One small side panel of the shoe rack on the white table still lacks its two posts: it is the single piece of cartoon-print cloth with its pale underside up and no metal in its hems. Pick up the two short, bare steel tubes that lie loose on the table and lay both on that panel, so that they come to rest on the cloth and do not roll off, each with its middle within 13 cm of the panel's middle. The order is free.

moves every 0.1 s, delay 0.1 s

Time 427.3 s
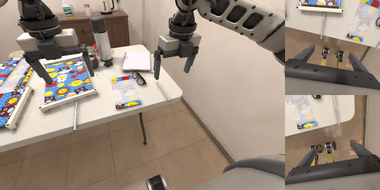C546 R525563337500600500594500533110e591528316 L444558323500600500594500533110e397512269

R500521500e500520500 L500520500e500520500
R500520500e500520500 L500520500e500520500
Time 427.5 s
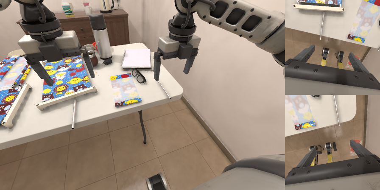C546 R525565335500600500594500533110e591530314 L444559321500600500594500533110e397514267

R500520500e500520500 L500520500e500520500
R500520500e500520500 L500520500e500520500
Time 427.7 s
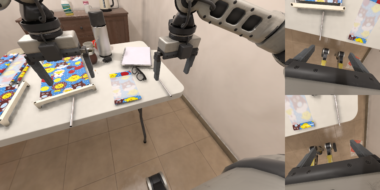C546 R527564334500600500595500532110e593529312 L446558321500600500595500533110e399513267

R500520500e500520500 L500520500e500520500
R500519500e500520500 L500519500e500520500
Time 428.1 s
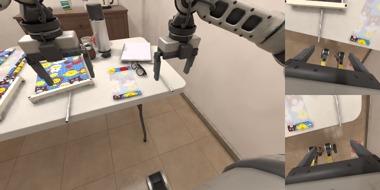C546 R527563335500600500595500532110e592529313 L445557322500600500595500532110e398512269

hold
hold
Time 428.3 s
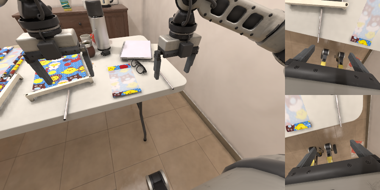C546 R526562333500600500594500533110e591528312 L444556320500600500594500533110e397511265

hold
hold
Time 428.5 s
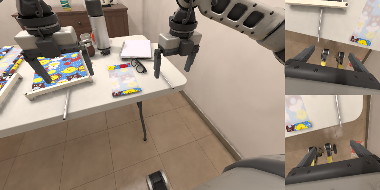C546 R526561333500600500595500532110e592527312 L445555320500600500595500533110e398511266

hold
R500501503500500500460 L497502500500500500460
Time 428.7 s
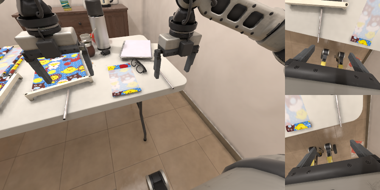C546 R526561333500600500595500532110e592527312 L445555320500600500595500533110e398511266

R501501507500500500460e499495500 L494503500501500500460
R501502514501500500460e501492499 L489505500502500501460
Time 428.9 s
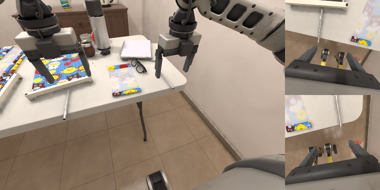C546 R526561335500600500595500532071e591527312 L443556320500600501595500533070e397511265

R502503519501500500468 L485508499503500501470
R502506525501500501500 L480512500504500501500
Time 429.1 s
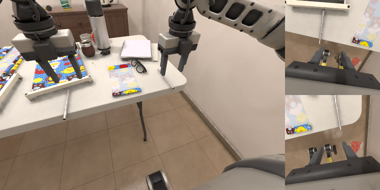C546 R527561337500600501595500532047e592526311 L441557320499600502595500533042e396511265

R502509529501500501500 L477515501505500502500
R502511533502500500500 L476518501506501502500
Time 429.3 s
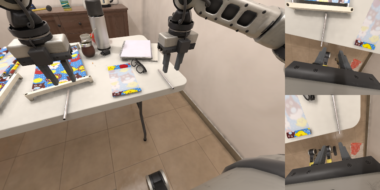C546 R527564345499600501595500532039e590526312 L436561320498600506595500533040e392514261

R502513535502500500500 L476522501506501502500
R502516535502500501500 L478526501506500502500
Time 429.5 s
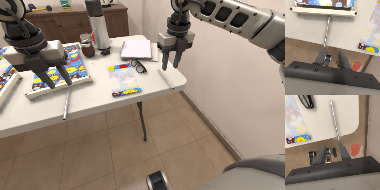C546 R528566352499600502595500532039e588527314 L430565320497599511595500532040e388516257

R503519533503499501500 L482527501506500502500
R503522527 L487527500505500502500
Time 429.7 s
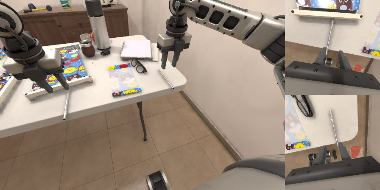C546 R528569358498600503595500532039e587528314 L427570320495599514595500532040e387518256

R502524520502500500500 L490526500505500502500
R501525513 L494522501505500502500
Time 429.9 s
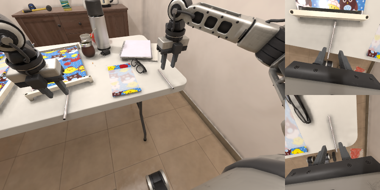C546 R529574363498600505594500533039e585530315 L425575321494598518595500532040e385521254

R501523507502500501500 L496519501504500501500
R501517503 L498513501
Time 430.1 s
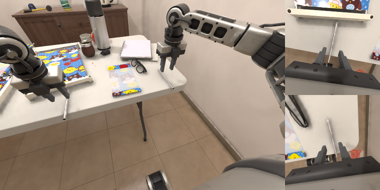C546 R529579365498600505594500533039e584532316 L424580321493597521595500532040e383523252

R501510501 L499508500501500500500
L500504501
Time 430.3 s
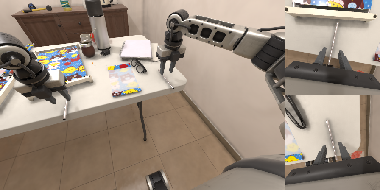C546 R529583366498600506594500533039e585534315 L423583321493597523595500532040e383525252

R500501500
L500500500
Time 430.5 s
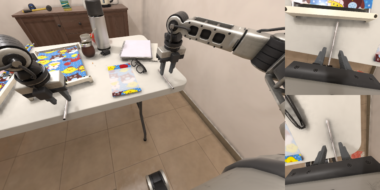C546 R529583366498600506594500533039e585534315 L423583321493597523595500532040e383525252

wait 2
R500501500 L500501500
R500504500 L499503500
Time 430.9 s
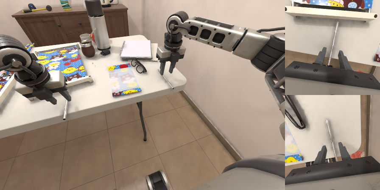C546 R529583366497600507594500533039e585534315 L423583321493597523595500532040e383525252

R500507500 L499507500
R500510500 L500509500
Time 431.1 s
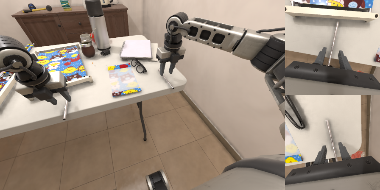C546 R529585366498600506594500533039e585534315 L423584321493597523595500532040e383526252

R500512500 L500511501
R500513501500501500500 L500511502
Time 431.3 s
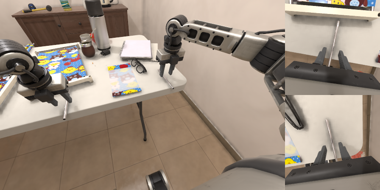C546 R529587366497600506594500533039e585535315 L423587321493597523595500532040e383527252

R500512501 L500511502
R499510501 L500510501
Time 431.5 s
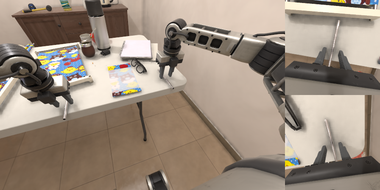C546 R529589366498600506595500532039e585536315 L423588321493597523595500532040e383527252

R500508500 L500507500
R500506500 L500504500
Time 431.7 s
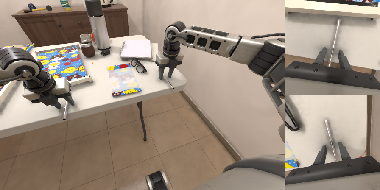C546 R529591366498600507595500532039e585537315 L423591322493597523595500532040e383528252

L500502500
hold
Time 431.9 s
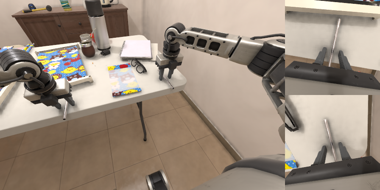C546 R529592366498600507595500532039e585537315 L423591322493597523595500532040e383529252

hold
hold
R500502500500500500495 L500501500500500500495
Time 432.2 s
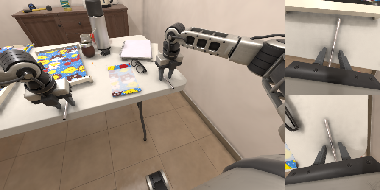C546 R529592366498600507595500532039e585537315 L423591322493597523595500532040e383529253

hold
R501502500500500500495 L500501500500500500495
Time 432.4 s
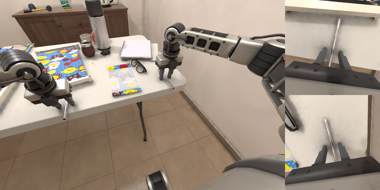C546 R529592366498600507595500532035e585537315 L423591322493597523595500532034e383529253

hold
R501502500500500500495 L500501500500500500495
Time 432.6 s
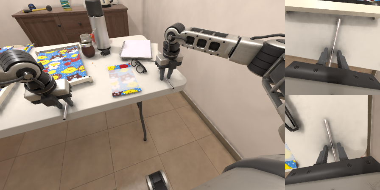C546 R529592366498600507595500532030e585537315 L423591322493597523595500532030e383529252

hold
R500502500500500500495 L500501500500500500495
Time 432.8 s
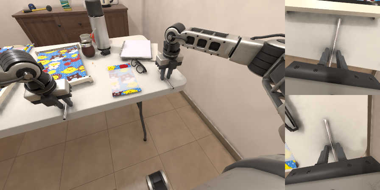C546 R529592366498600507595500532025e585537315 L423591322492597523595500532025e383529252

hold
R500502500500500500495 L501501501500500500495
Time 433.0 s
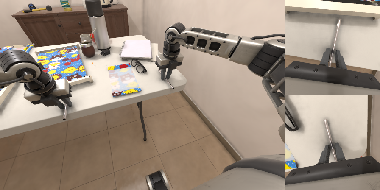C546 R529592366498600507595500532021e585537315 L423591322492597523595500532020e383529252

hold
R500502500500500500495 L501501501500500500495
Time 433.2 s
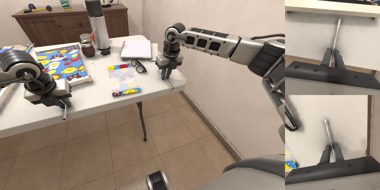C546 R529592366498600507595500532016e585537315 L423591322492597523595500532014e383529252

hold
R500502500499500500497 L500501500500500500497
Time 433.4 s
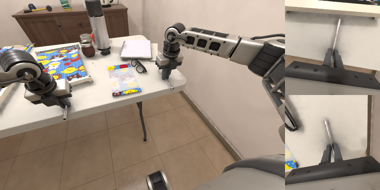C546 R529592366498600507595500532011e585537315 L423591322492597523595500532009e383529253

hold
R500502500500500500497
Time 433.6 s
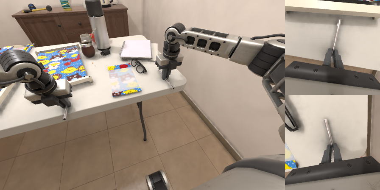C546 R529592366498600506595500532009e585537315 L423591322492597523595500532008e383529253

hold
R500501500
